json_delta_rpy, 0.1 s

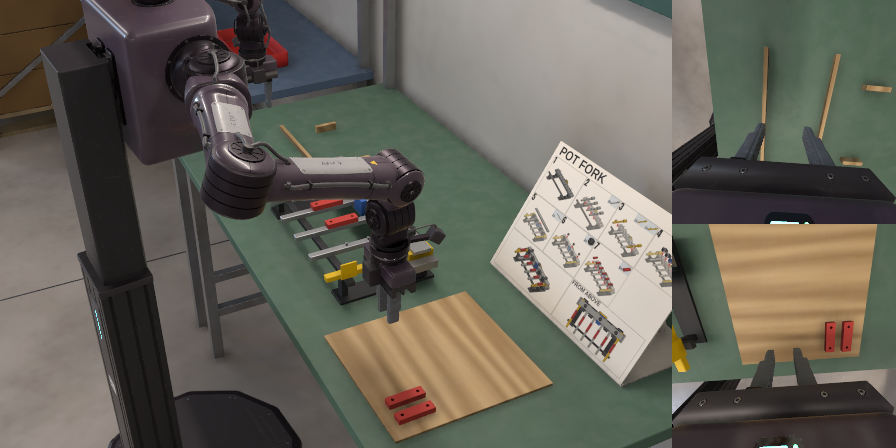R 251 -484 121, 0 1 -100, -10 -100 -1, 26. L 395 368 149, 0 1 -100, 100 -9 0, 54. Base. Camera -396 -1476 1084, 40 73 -55, 87 -50 -3

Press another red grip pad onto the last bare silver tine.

{"right": {"position": {"x": -6.5, "y": -22.1, "z": -6.7}, "rotation": {"roll": -0.1, "pitch": -0.1, "yaw": 0.2}}}
